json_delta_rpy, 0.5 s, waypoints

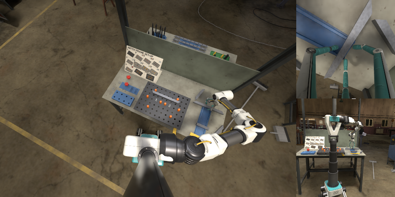R 460 -592 866, 0 0 -100, 95 -33 0, 56, tips 0 -34 199, 30 17 200, -30 17 200. Base. Camera 30 -7 2040, 36 4 -93, 11 -99 -1

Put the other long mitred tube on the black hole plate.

{"arm": {"position": {"x": 0.2, "y": -0.8, "z": -14.6}, "rotation": {"roll": -0.2, "pitch": 0.3, "yaw": 0.0}, "grip": 0.31, "thumb": {"thumb_x": 0.0, "thumb_y": -0.8, "thumb_z": 0.0}, "index": {"index_x": -0.9, "index_y": -0.4, "index_z": 0.0}, "middle": {"middle_x": 0.3, "middle_y": 0.0, "middle_z": 0.0}}, "base": {"forward": -0.1, "left": 0.5, "turn_left": 0.0}}
